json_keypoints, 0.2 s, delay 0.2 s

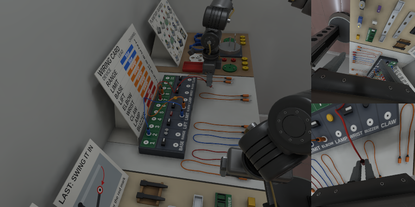R 497 -174 102, -2 0 -100, -7 -100 0, 12. L 379 393 244, 0 -42 -91, 100 0 0, 100. Base. Camera 469 762 739, 23 -75 -63, -97 -23 -8
{"right": {"points": [499.9, -174.3, 222.2, 498.6, -158.2, 102.2, 496.4, -189.8, 102.2]}, "left": {"points": [379.1, 443.3, 352.5, 439.2, 392.7, 243.7, 319.2, 392.4, 243.8]}, "base": [0.0, 0.0, 0.000]}

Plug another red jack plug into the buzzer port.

{"right": {"points": [490.7, -180.3, 231.0, 524.1, -171.0, 115.6, 523.3, -191.5, 115.6]}, "left": {"points": [379.4, 442.9, 352.6, 439.5, 392.3, 243.8, 319.5, 392.1, 243.8]}, "base": [0.1, 0.0, 0.000]}
